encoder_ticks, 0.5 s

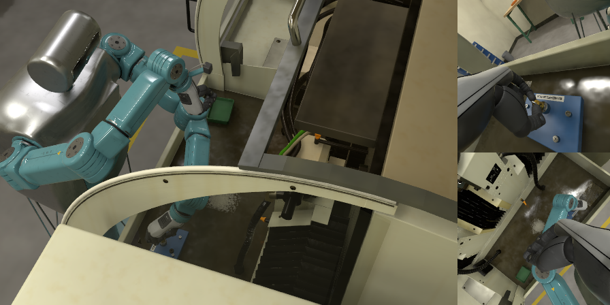R joints 131 4 -79 72 -66 87 -16, 457 120 471, 13 86 -50, 17 -52 -84, 0, tips 15 48 122, 23 49 125, 8 49 124. L joints 79 -4 -87 63 106 -69 -69, 403 -126 44, 0 0 -100, 63 78 0, 2, tips 18 -33 106, 19 -58 108, 6 -44 65. Torso joints 300. Base. Camera 964 -867 1666, -25 55 -79, 91 42 0
3544,2095,1145,2864,1292,3034,1871,0,15,48,122,23,49,125,8,49,124,2945,2003,1054,2768,3256,1262,1257,2,18,-33,106,19,-58,108,6,-44,65,300,0,0,2048

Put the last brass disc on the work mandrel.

3544,2095,1145,2864,1292,3033,1871,0,19,74,106,19,28,113,5,39,119,2943,2003,1053,2766,3255,1263,1255,0,18,-34,106,19,-57,108,6,-45,64,300,0,0,2048
